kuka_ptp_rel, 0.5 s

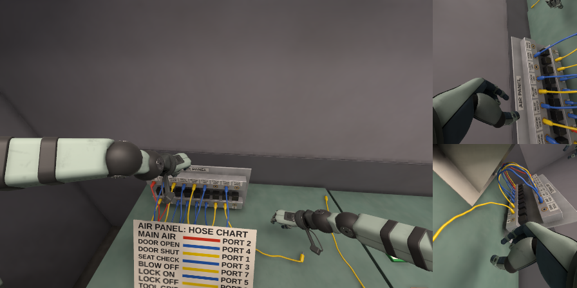R joints 106 58 37 104 8 -9 -119, 483 -228 931, 22 0 -97, 32 95 8, 17, tips 13 19 104, 12 60 105, 5 36 62, -8 34 55. L joints 155 36 41 128 43 10 -55, 497 179 1202, 35 32 -88, -77 63 -8, 17, tips 12 -19 105, 13 -60 105, 5 -36 62, -8 -34 55. Torso joints 837. Base. Camera 142 9 1587, 81 9 -58, 11 -99 0

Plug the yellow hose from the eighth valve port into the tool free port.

R: PTP_REL {A1 3.49, A2 6.91, A3 -3.90, A4 2.70, A5 2.24, A6 0.30, A7 -1.94}
L: GRIP(17.5)
